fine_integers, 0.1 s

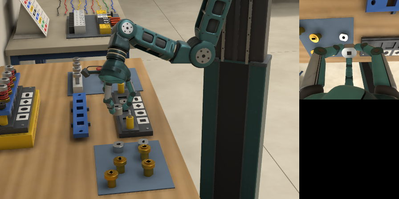R 335 -286 990, 1 0 -100, -100 1 -1, 34, tips 0 -25 152, 22 13 152, -22 13 152. Base. Camera 1592 364 1627, -84 -36 -40, -38 92 -1
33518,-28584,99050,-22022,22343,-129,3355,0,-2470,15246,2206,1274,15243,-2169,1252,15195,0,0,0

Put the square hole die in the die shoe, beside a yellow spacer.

26634,-30062,98969,-21950,22472,-6,1861,0,-1438,14846,833,489,14650,-938,513,14615,-1,1,-4
